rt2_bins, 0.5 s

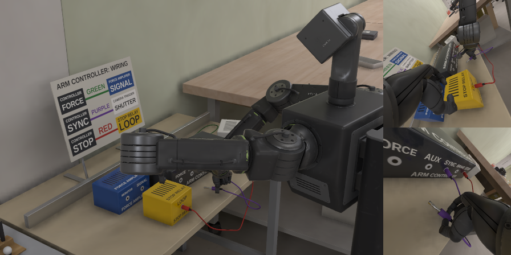R 546 -90 834, 0 1 -100, 58 -81 -1, 2, tips 15 28 90, 15 48 92, 6 38 53, -8 35 48, -18 34 43. L 521 178 1002, 8 -12 -99, -60 79 -14, 14, tips 14 -21 91, 14 -58 91, 5 -37 62, -8 -34 56, -18 -33 50. Base. Camera -512 1034 1736, 67 -63 -39, -69 -72 -1

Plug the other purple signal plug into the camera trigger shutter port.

0 118 77 172 163 153 132 255 128 128 128 128 128 128 128 128 128 127 129 127 128 129 127 128 128 128 128 128 128 209 128 128 128 128 128 128 128 128 128 128 128 128 128 128 128 128 128 128
